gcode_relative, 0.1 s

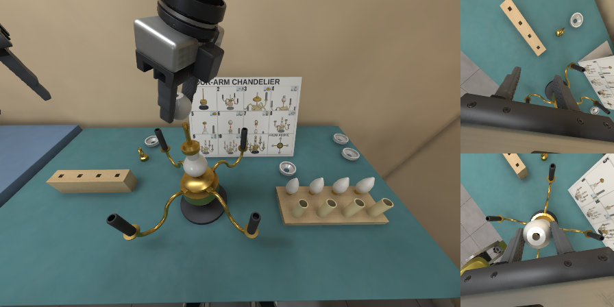R 365 90 340, 15 36 -92, 92 -39 -1, 44. L 364 352 355, 20 8 -98, 64 -77 7, 56. Base. Head 0 46. Camera 121 0 474, 70 0 -72, 0 -100 0

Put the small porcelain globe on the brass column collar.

T1 G91 G1 X-0.9 Y-1.0 Z-2.0 A0.0 B0.0 C0.0 S34.4
